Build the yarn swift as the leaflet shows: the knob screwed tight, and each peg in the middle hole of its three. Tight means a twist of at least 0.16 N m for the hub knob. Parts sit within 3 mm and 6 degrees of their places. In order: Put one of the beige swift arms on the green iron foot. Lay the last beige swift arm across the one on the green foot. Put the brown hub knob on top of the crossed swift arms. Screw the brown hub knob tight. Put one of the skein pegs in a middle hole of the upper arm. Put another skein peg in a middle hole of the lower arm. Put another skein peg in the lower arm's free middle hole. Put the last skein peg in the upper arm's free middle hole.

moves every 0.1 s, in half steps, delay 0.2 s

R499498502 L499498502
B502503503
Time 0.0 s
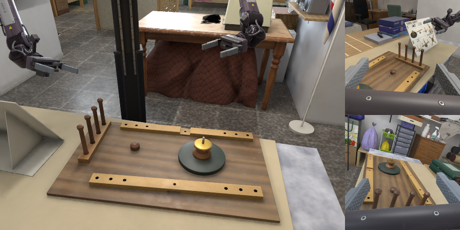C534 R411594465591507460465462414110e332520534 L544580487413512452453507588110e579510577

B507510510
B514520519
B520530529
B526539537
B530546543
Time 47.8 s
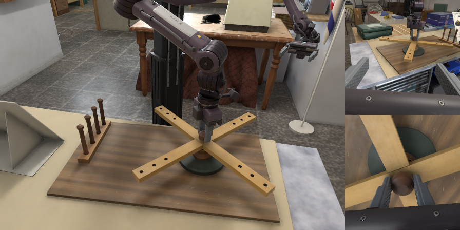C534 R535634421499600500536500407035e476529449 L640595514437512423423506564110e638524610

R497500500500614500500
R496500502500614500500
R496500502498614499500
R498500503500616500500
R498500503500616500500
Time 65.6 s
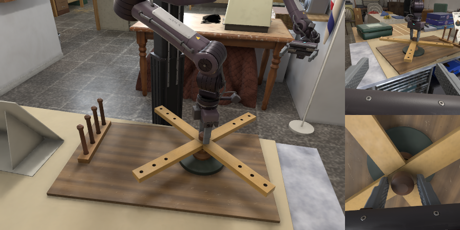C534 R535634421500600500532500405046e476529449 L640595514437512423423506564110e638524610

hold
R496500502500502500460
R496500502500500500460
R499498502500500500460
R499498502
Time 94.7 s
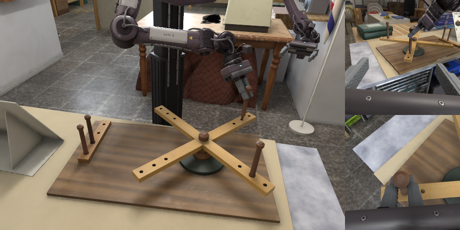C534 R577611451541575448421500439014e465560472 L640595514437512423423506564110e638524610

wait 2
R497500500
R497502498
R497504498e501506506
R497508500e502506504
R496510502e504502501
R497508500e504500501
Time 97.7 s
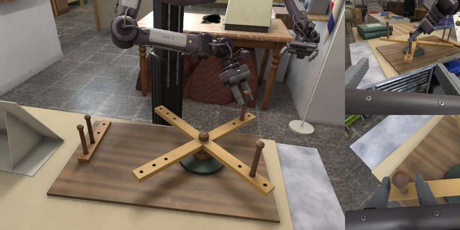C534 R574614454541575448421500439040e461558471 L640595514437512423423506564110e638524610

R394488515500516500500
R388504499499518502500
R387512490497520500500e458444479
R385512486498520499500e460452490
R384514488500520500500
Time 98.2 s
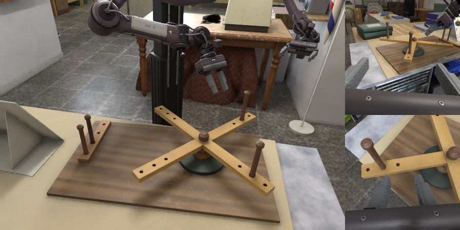C534 R547610459534574443414500449040e447542463 L640595514437512423423506564110e638524610

R385514486499520502500
R385514486497520500500
R387514488497518500500
R387514488499518502500
R387514488500520500500
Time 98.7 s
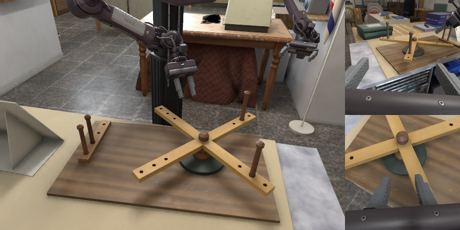C534 R516614455523574437406500466040e433531466 L640595514437512423423506564110e638524610

R386514489500520500500
R387514488498518499500
R388514489498518499500
R388514489499518502500
R388514489499520502500
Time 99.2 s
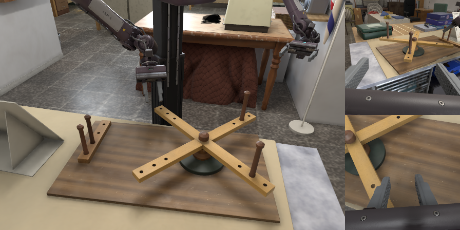C534 R485618451512573433401500483040e420517473 L640595514437512423423506564110e638524610

R387512488500520500500
R387512490500518500500
R390514490500518500500
R396514492500518500500
R406510492500516500500
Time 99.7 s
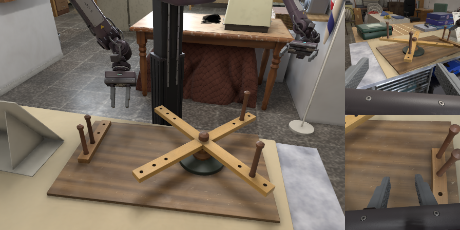C534 R454622447499573432400500501040e415506479 L640595514437512423423506564110e638524610

R429508494500512500500
R451504496500508500500
R476502499
hold
hold
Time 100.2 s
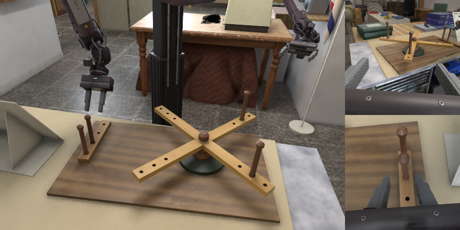C534 R434624445492573432401500512040e414502480 L640595514437512423423506564110e638524610

hold
R499498502
R498506493
R496518475
R496528462
R496530459
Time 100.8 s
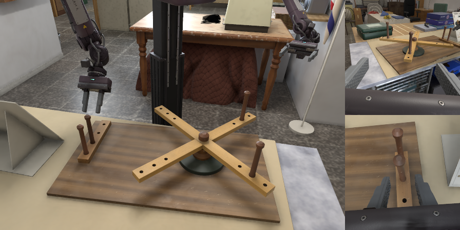C534 R434626443492573432401500512040e414503480 L640595514437512423423506564110e638524610

R495526464
R496520475
R498512483
hold
hold
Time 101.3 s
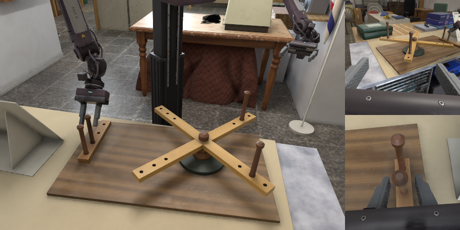C534 R433633433492573432401500512040e416508478 L640595514437512423423506564110e638524610

hold
R499498502499500502460
hold
hold
hold
hold
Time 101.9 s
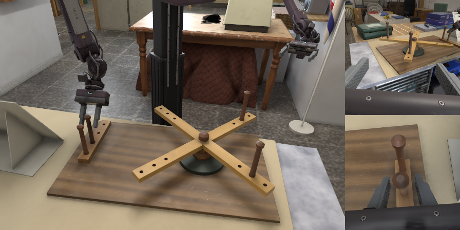C534 R433633433491573432401500512040e416508477 L640595514437512423423506564110e638524610

hold
hold
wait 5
R500500503
hold
hold
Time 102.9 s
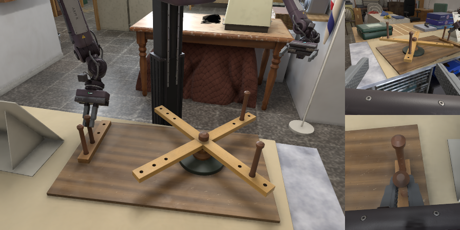C534 R433633433491573432401500512014e416509477 L640595514437512423423506564110e638524610

R500470503
R504438501
R522426487501494498500e477438538
R543430470501488498500
R565448454500486500500
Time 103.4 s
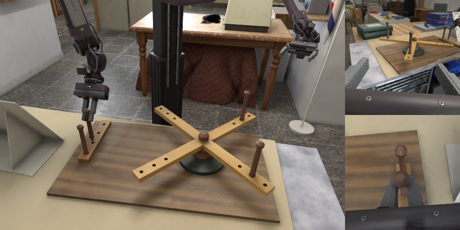C534 R435622432492573432401500511014e413499482 L639595514437512423423506564110e638524610

R578468443500484500500
R584476435498482499500
R585478436500482500500
R584478438500482500500
R584478438500480500500
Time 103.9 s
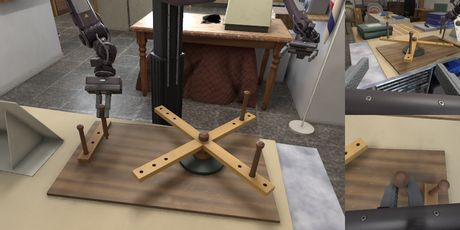C534 R456613416503573432400500495014e412498483 L640595514437512423423506564110e638524610

R584478438500480500500
R583478440501482498500
R583480440501484498500
R583484440500484500500
R576494445498482499500
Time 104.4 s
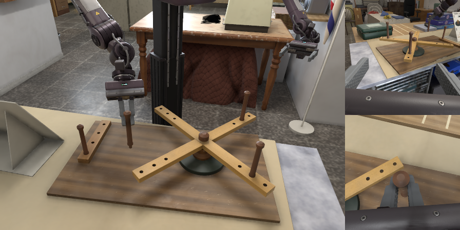C534 R480607399516573434403500477014e417506475 L640595514437512423423506564110e638524610

R568506453498482499500
R543518472500484500500
R518522489500486500500
R503516500
hold
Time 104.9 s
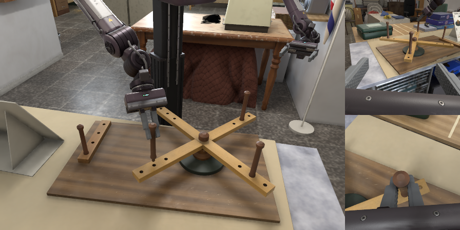C534 R495610388526573437407500462014e425514467 L640595514437512423423506564110e638524610

hold
hold
hold
R500500500
R498502499
R497506500
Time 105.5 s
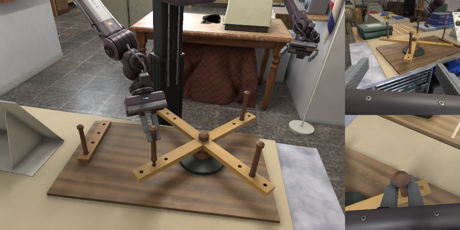C534 R496611388526573437408500462014e425514467 L640595514437512423423506564110e638524610

R498510503
R499510502
R499510502
R500512503e509502492
R499510502
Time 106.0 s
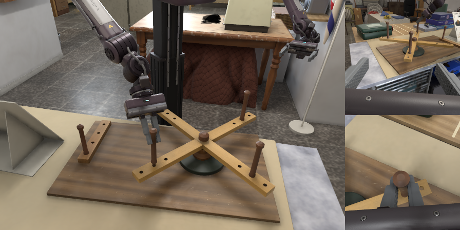C534 R495613388526573437408500462014e426516466 L640595514437512423423506564110e638524610

R499508502
R498506503
hold
hold
R499498502500500500526
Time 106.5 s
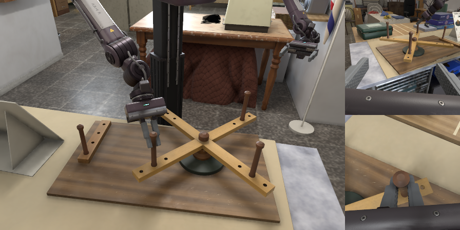C534 R495616388526573437408500462014e427516465 L640595514437512423423506564110e638524610

hold
hold
hold
hold
hold
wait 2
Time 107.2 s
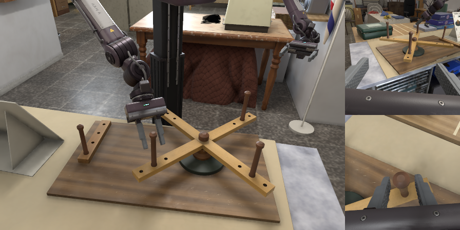C534 R495616388526573437408500462040e427516465 L640595514437512423423506564110e638524610

R488482526
R472466551
R451460568500504500500
R435462574500508500500
R421468568500516500500
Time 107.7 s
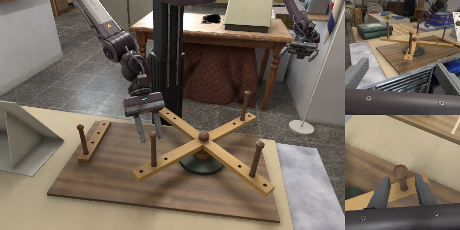C534 R491611395526573437407500462040e420510471 L640595514437512423423506564110e638524610

R412480561503522500500
R406494555503524500500
R403508552503526500500
R404522551503526500500
R404534551502524501500e494488515
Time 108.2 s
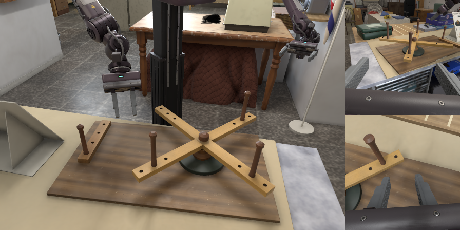C534 R468606412514574434402500480040e411496485 L640595514437512423423506564110e638524610

R408544549502524501500e496498505
R415550546502522501500e502512494
R422554544502520501500
R432548537501518498500
R446538529502514501500
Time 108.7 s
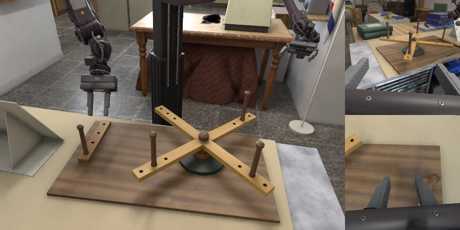C534 R443617425498576435400500503040e411496485 L640595514437512423423506564110e638524610

R463526522502510501500
R483512512500506500500
R494502505
hold
hold
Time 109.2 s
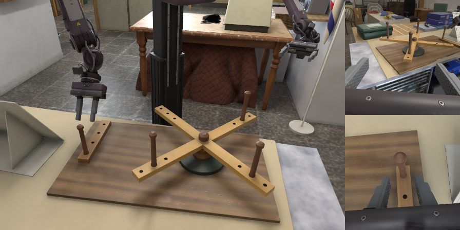C534 R432625431492576436401500513040e412499483 L640595514437512423423506564110e638524610

R498512483
R495524466
R497530458
R497530458
R497524468
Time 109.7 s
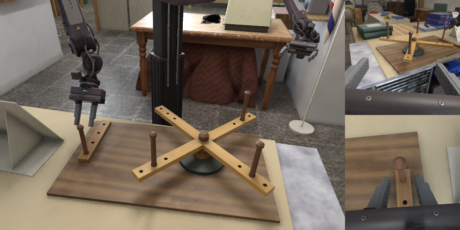C534 R432629425492576436401500513040e414503480 L640595514437512423423506564110e638524610

R496516479
R497506490
hold
hold
R502498501500500500460
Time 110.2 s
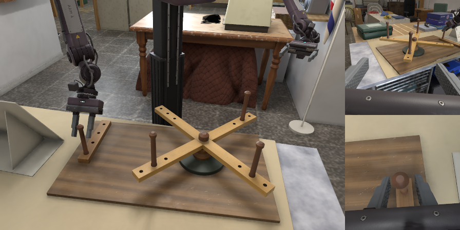C534 R431633419492576436401500513040e416507477 L640595514437512423423506564110e638524610

hold
hold
hold
hold
hold
